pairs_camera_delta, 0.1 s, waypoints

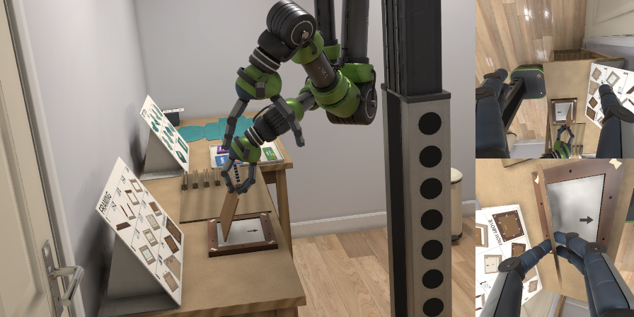R -7 86 1706, -24 94 25, 97 22 11, 0, tips 0 -10 145, 12 6 146, -12 7 146. L 51 -36 1214, 9 96 26, -99 6 10, 126, tips 0 75 145, 12 -74 147, -12 -74 147. Base. Camera 1502, -11 -95 -28

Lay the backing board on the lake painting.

R: position x=-2 y=+1 z=+1 rotation rx=-1.1 ry=+0.6 rz=+0.2 thumb thumb_x=+0 thumb_y=+13 thumb_z=-6 index index_x=+0 index_y=-11 index_z=-5 middle middle_x=+0 middle_y=-10 middle_z=-4 | L: position x=+0 y=+0 z=+1 rotation rx=+0.0 ry=+0.4 rz=+0.2 | base forward=+0 left=+0 turn_left=+0.0
